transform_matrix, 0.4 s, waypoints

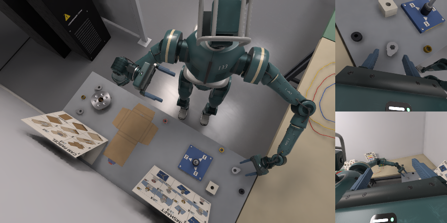R 333 -149 596, 15 99 -7, 99 -15 -3, 110. L 513 371 58, 41 -58 -71, -82 -57 0, 66. Base. Camera 619 -20 1304, -25 -13 -96, -28 96 -5
right matrix: 0.038 0.988 0.152 0.333 0.065 -0.154 0.986 -0.149 0.997 -0.028 -0.070 0.596; gripper: 0.110
left matrix: 0.401 -0.820 0.408 0.513 -0.580 -0.572 -0.579 0.371 0.709 -0.005 -0.705 0.058; gripper: 0.066
base: 0.000 0.000 0.000

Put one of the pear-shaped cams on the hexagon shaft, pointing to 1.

left matrix: 0.406 -0.815 0.413 0.535 -0.577 -0.579 -0.576 0.330 0.709 -0.005 -0.705 0.019
